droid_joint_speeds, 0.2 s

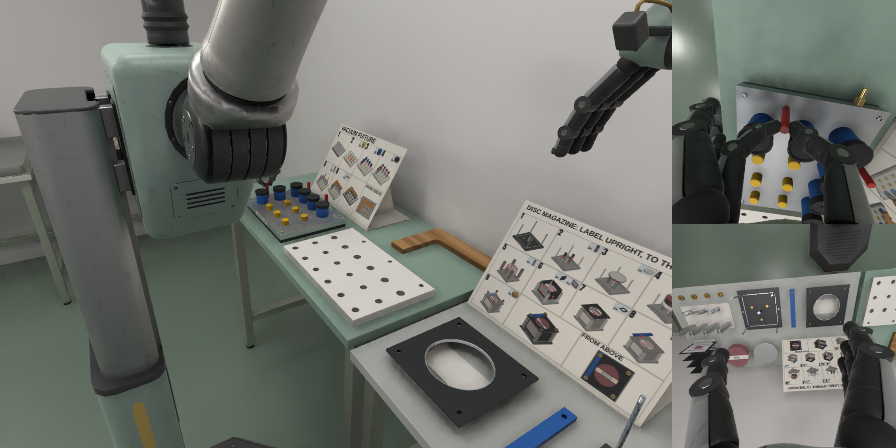R joints -3 144 -3 89 -84 54 2, 402 -537 499, 0 0 -100, 0 100 0, 126, tips 0 -75 145, 23 74 147, 0 74 147, -23 74 147. L joints 95 73 -122 65 -68 13 -91, 432 659 71, -4 -1 -100, 99 9 -4, 6, tips 0 14 144, 23 -78 145, 0 -10 146, -23 -78 145. Torso joints 851. Base. Camera -68 -729 622, 45 77 -45, 87 -50 1

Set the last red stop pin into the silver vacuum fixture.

[0.00, 0.00, 0.00, 0.00, 0.00, 0.00, 0.00, 0.00, 0.000, 0.000, 0.000, 0.000, 0.000, 0.000, 0.000, 0.000, 0.000, 0.000, 0.000, 0.000, 0.00, 0.00, 0.00, 0.00, 0.00, 0.00, 0.00, 0.93, 0.000, 0.065, 0.025, 0.000, 0.000, 0.000, 0.000, -0.102, 0.046, 0.000, -0.008, 0.000, 0.000, 0.000, 0.000, 0.00]
